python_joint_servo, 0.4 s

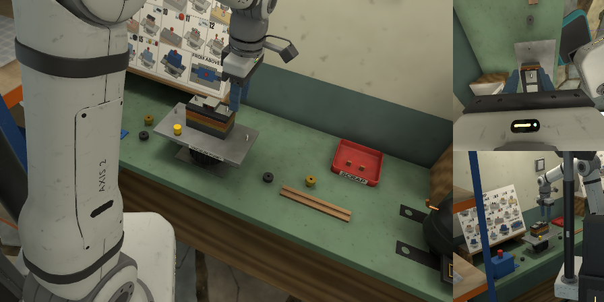R joints -57 11 107 0 62 -94, 311 384 205, -1 0 -100, -49 -87 0, 41. Torso joints 455. Base. Camera 206 -188 648, 11 68 -72, 99 -8 8
arm.servo_j([-0.989, 0.197, 1.867, 0.007, 1.079, -1.643])
arm.gripper.move(0.041)
torso.move(0.455)
base.move(0.000, 0.000, 0.000)

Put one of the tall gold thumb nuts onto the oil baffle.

arm.servo_j([-0.777, 0.296, 1.840, -0.007, 1.002, -1.849])
arm.gripper.move(0.040)
